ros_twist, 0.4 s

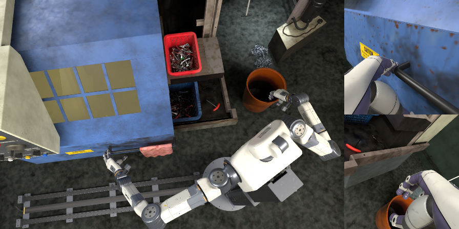R 265 -463 941, -1 0 -100, 100 3 -1, 38, tips 15 21 125, 23 73 125, 6 73 125, -10 40 66, -22 39 60. L 554 583 1015, 58 -48 -66, -78 -57 -26, 96, tips 15 12 123, 21 -105 124, 4 -106 125, -13 -107 122, -28 -104 102. Base. Camera 86 427 2565, 29 -16 -94, -57 -82 -4

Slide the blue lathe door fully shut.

right_twist: {linear: {x: 0.000, y: 0.000, z: 0.000}, angular: {x: 0.00, y: 0.00, z: 0.00}}
right_gripper: {position: 0.038}
right_thumb: {thumb_x: 0.000, thumb_y: 0.000, thumb_z: 0.000}
right_index: {index_x: 0.000, index_y: 0.000, index_z: 0.000}
right_middle: {middle_x: 0.000, middle_y: 0.000, middle_z: 0.000}
right_ring: {ring_x: 0.000, ring_y: 0.000, ring_z: 0.000}
right_little: {little_x: 0.000, little_y: 0.000, little_z: 0.000}
left_twist: {linear: {x: 0.000, y: 0.000, z: 0.000}, angular: {x: 0.00, y: 0.00, z: 0.00}}
left_gripper: {position: 0.088}
left_thumb: {thumb_x: 0.000, thumb_y: 0.000, thumb_z: 0.000}
left_index: {index_x: 0.000, index_y: 0.000, index_z: 0.000}
left_middle: {middle_x: 0.000, middle_y: 0.000, middle_z: 0.000}
left_ring: {ring_x: 0.000, ring_y: 0.000, ring_z: 0.000}
left_little: {little_x: 0.000, little_y: 0.000, little_z: 0.000}
cmd_vel: {linear: {x: -0.021, y: -0.041}, angular: {z: 0.000}}
